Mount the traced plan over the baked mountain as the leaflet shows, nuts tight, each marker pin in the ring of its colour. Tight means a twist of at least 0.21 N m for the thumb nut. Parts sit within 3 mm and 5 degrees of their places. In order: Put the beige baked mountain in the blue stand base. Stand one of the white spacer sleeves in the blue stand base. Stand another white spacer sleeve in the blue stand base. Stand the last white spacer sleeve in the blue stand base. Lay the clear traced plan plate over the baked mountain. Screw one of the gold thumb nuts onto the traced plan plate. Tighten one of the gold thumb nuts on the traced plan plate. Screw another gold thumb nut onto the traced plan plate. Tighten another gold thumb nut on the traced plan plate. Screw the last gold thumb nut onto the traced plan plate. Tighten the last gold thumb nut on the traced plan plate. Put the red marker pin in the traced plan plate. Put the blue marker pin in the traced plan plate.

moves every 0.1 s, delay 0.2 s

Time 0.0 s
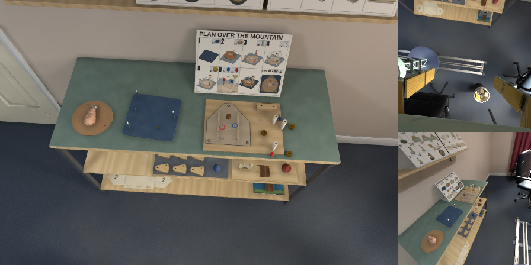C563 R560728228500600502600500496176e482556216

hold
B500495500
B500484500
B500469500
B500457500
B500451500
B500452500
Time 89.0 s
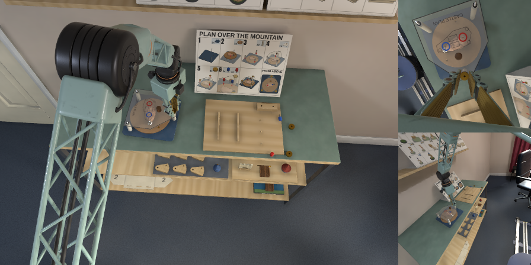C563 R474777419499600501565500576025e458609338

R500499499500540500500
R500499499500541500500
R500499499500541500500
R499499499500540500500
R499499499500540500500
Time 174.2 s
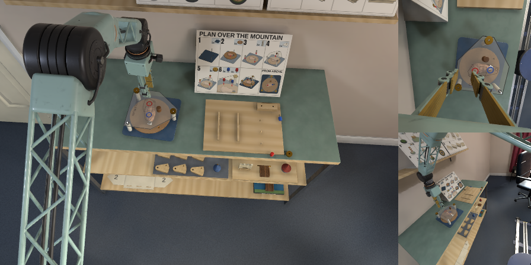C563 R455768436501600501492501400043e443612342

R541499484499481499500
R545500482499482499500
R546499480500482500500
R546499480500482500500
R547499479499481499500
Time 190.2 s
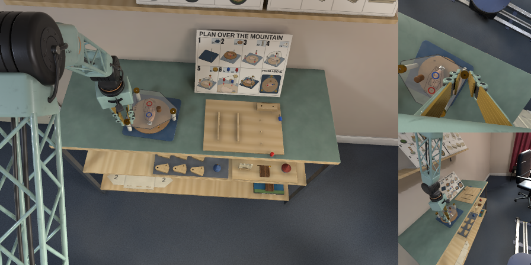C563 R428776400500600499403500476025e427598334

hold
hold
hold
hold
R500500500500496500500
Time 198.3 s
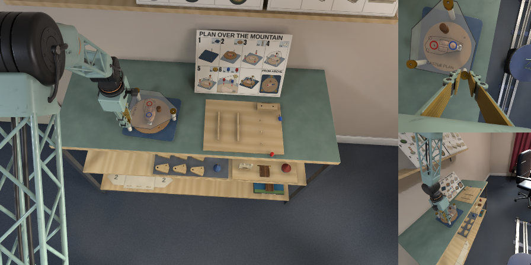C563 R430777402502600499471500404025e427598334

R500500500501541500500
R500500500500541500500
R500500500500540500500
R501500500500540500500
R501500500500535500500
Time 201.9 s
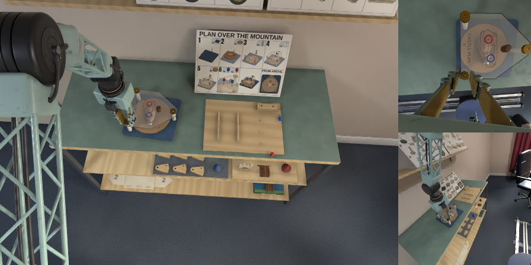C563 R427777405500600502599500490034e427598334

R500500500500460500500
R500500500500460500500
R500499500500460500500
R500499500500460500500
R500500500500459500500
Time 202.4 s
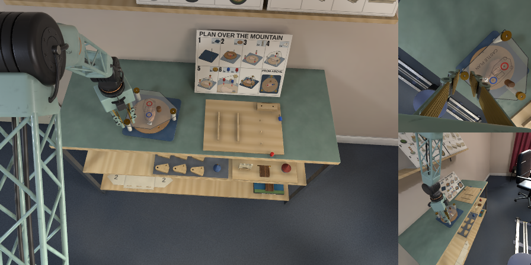C563 R425777405499600502578500562034e427598334

R500501500500459500500
R500500500500460499500
R500499500500460499500
R500500500500460500500
R501500501500460500500
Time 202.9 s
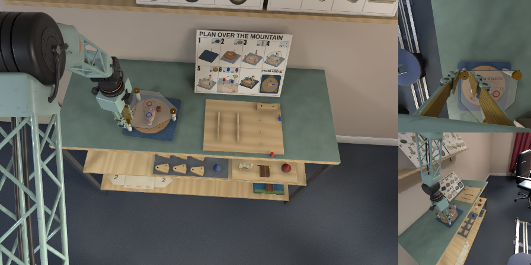C563 R424777403499600500511500599034e427598334

R500500500500460500500
R500500500500460500500
R500500500500460500500
R500500500500460500500
R500500499500463500500
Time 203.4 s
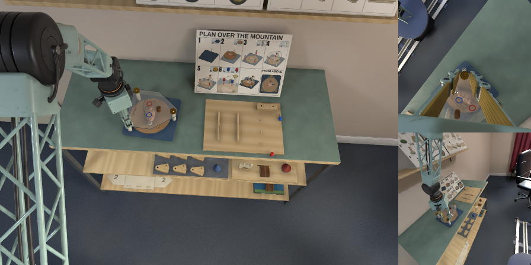C563 R425777401499600499432500573034e427598334

R500500500500477500500
hold
hold
hold
R500500500500500500485
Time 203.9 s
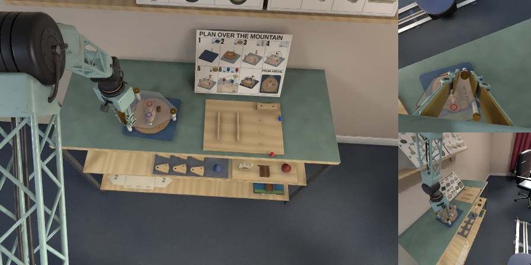C563 R426777400499600499414500551034e427598334

hold
hold
hold
hold
hold
R500500500500510500493
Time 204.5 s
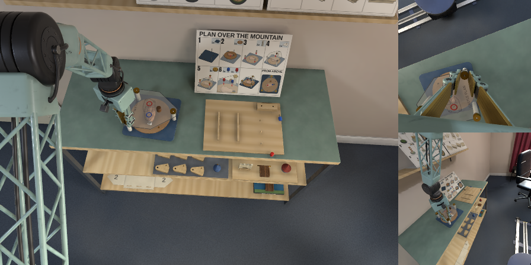C563 R426777400499600499414500551025e427598334

R500500500500526500504
R500500500500537500500
R499500500500540500500
R499500500500540500500
R499500500500540500500
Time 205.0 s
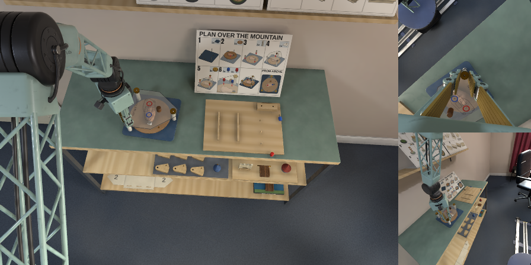C563 R425777401499600499449500586025e427598334

R499500500500540500500
R499500500500540500500
R499500501500540501500
R499500501501541501500
R499500501501541500500
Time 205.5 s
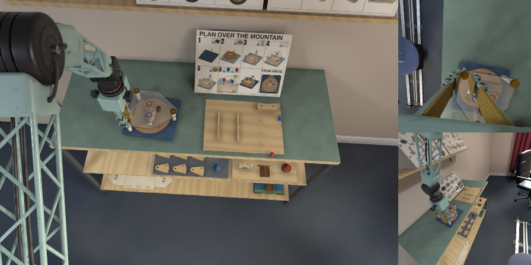C563 R424777403499600500524500597025e427598334

R499500501500540500500
R499500501500540501500
R499500501501540501500
R499500501501540500500
R499500501500540500500
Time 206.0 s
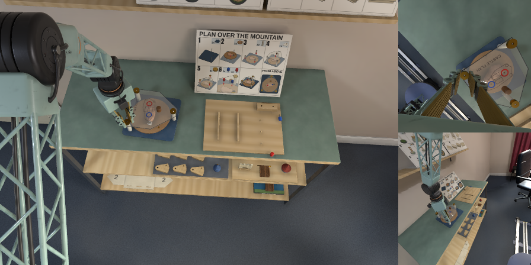C563 R426777405499600502586500552025e427598334

R500500501500540500500
R500500501501540500500
R500500501501540500500
R500500501501540500500
R500500501500541501500
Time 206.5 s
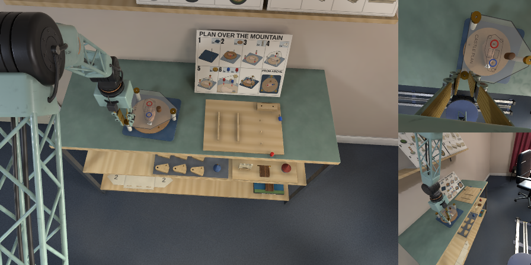C563 R428777405501600502595499469025e427598334

R500500501501541501500
R500500501501540500500
R500500501501540500500
R500500501500540500500
R500500501500540500500
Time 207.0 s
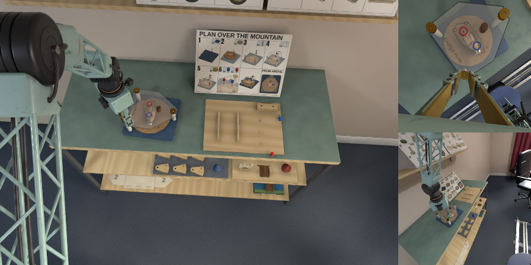C563 R429777404502600501552500415025e427598334

R500500501501540500500
R500500501501540500500
R500500501501540500500
R500500500501540500500
R500500500501541500500
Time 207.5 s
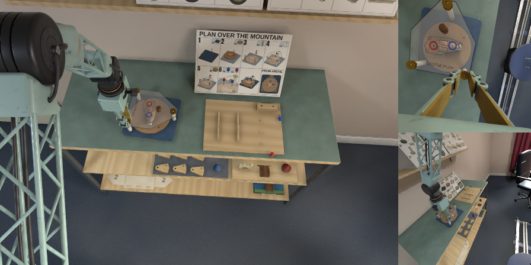C563 R430777402502600499478500403025e427598334

R500500500501541500500
R500500500500540500500
R500500500500540500500
R500500500501540500500
R500500500501534500500
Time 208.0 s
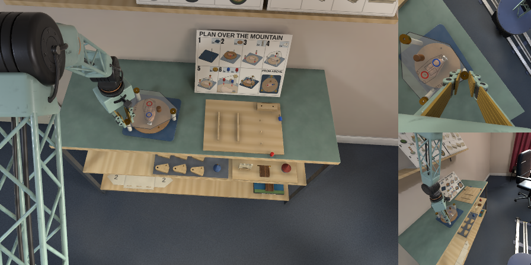C563 R429777400502600498415500447025e427598334

R500500500500518500500
hold
R500500500500500500500
hold
R500500500500500500515
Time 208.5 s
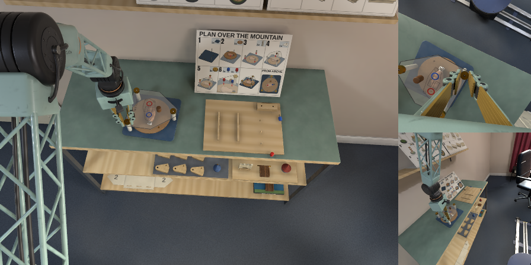C563 R428777400501600498403501476025e427598334

R500500500500500500509
hold
hold
R500500500500493500500
R500500499500478500500
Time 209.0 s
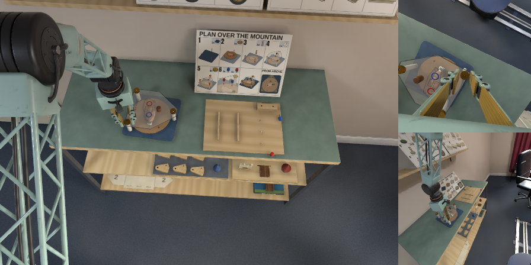C563 R428777400501600498403501474034e427598334

R500500499500465500500
R500500500500460500500
R500500500500459500500
R500500500500459500500
R500500500500460500500
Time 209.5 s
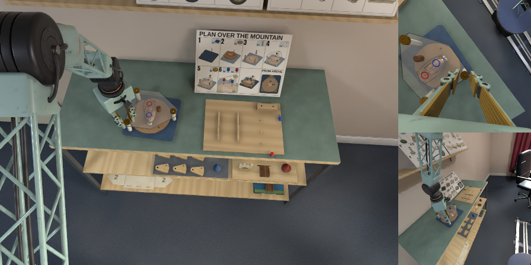C563 R429777400502600499435501424034e427598334

R500500500499460500500
R500500500499460500500
R500500501500460500500
R500500500500460500500
R500499500500460500500
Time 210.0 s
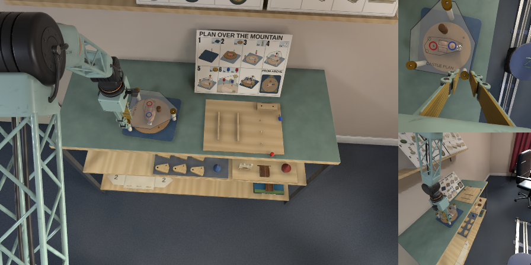C563 R430777403502600500508500400034e427598334

R500500500500460500500
R500500500500460500500
R500500500500460500500
R500500500500460500500
R500500500500460500500
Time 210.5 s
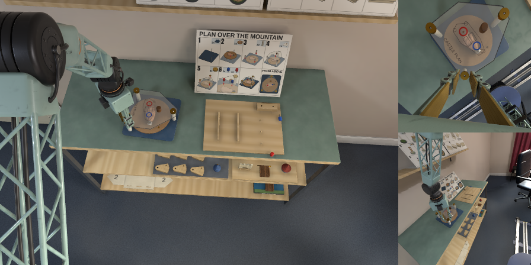C563 R429777405501600502576500435034e427598334

R500501500500460500500
R500500500500459500500
R500500500500460499500
R500500500500460499500
R500500500500460500500
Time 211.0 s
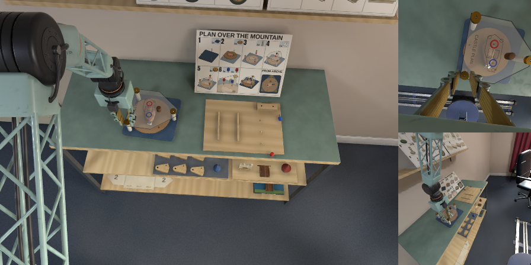C563 R427777405500600502600500507034e427598334

R501500500500460500500
R500500500500460500500
R499500500500460500500
R500500500500460500500
R500500500500460500500
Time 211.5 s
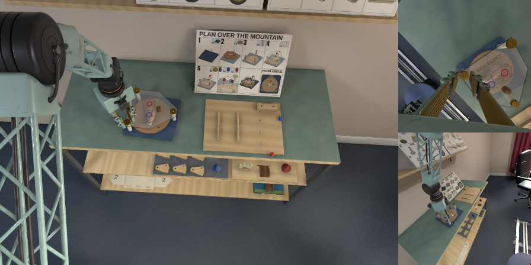C563 R425777404499600502566500575034e427598334

R500500500500459500500
R500500500500460500500
R500499500500460499500
R500499500500460499500
R500500500500460500500
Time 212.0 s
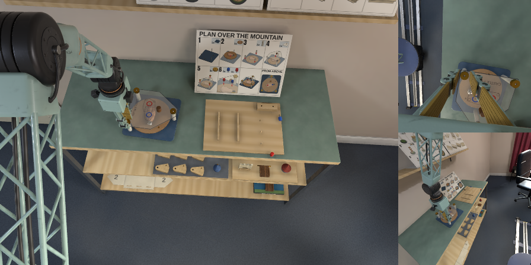C563 R424777402499600500486500599034e427598334

R500500501499460500500
R500500500499460500500
R500500500500459500500
R501500500500463500500
R500500500500479500500
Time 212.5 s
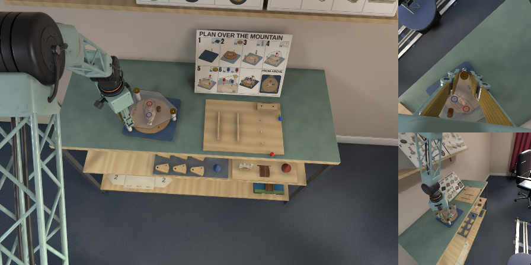C563 R425777400499600499425500567034e427598334

hold
R500500500
hold
R500500500500500500485
hold
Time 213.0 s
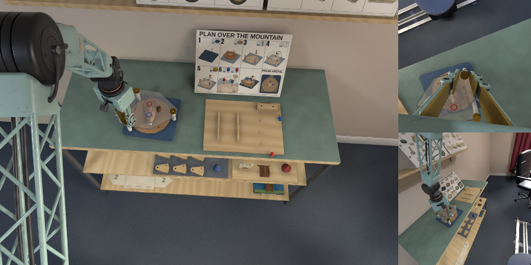C563 R426777400499600498414500552034e427598334

hold
hold
hold
hold
R500500500500504500493
R500500500500519500500
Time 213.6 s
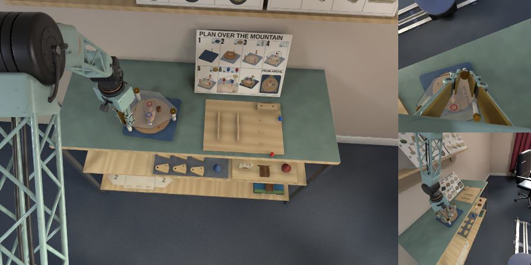C563 R426777400500600498414500551025e427598334

R500500500500534500500
R500500500500540500500
R500500500500540500500
R500500500501540500500
R500500500501540500500
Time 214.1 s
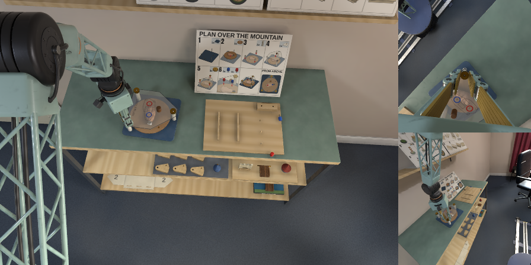C563 R424777401499600499465500593025e427598334

R500500500500540500500
R500500500500540501500
R500500500500541501500
R500500500500541500500
R500500500500540500500
